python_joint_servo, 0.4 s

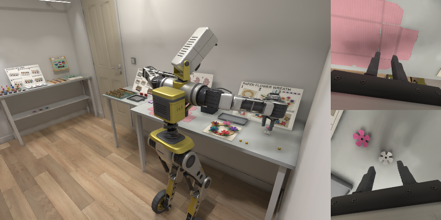R joints 75 56 -84 79 -97 83 -129, 498 -361 56, -1 0 -100, -47 -88 0, 53. L joints 106 70 -112 136 88 -81 68, 306 248 118, 0 0 -100, 6 -100 0, 27. Torso joints 395. Base. Camera -697 -687 672, 60 69 -40, 74 -67 -4
right.servo_j([1.315, 0.970, -1.463, 1.378, -1.688, 1.445, -2.247])
right.gripper.move(0.053)
left.servo_j([1.845, 1.222, -1.963, 2.367, 1.537, -1.413, 1.188])
left.gripper.move(0.027)
torso.move(0.395)
base.move(0.000, 0.000, 0.000)

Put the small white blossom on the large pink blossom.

right.servo_j([1.299, 0.953, -1.467, 1.328, -1.699, 1.418, -2.261])
